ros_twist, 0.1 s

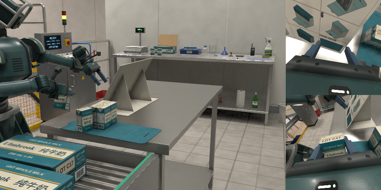R 375 -99 152, 5 93 -38, 100 -8 -6, 63. L 488 169 158, 63 -11 -77, -17 -99 0, 78. Base. Camera 945 -1456 471, -13 96 -23, 99 14 0

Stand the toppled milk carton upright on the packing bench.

right_twist: {linear: {x: -0.042, y: 0.033, z: -0.016}, angular: {x: 0.53, y: -0.10, z: 0.18}}
right_gripper: {position: 0.057}
left_twist: {linear: {x: 0.000, y: 0.000, z: 0.000}, angular: {x: 0.00, y: 0.00, z: 0.00}}
left_gripper: {position: 0.078}
cmd_vel: {linear: {x: 0.000, y: 0.000}, angular: {z: 0.00}}
